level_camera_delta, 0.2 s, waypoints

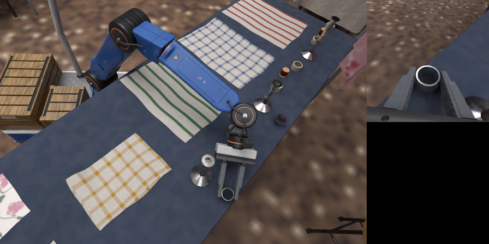R 205 767 163, -12 56 -82, -99 0 15, 45. Camera 791, 6 87 50, 100 -7 0

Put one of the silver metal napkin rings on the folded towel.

R501494503500500500490
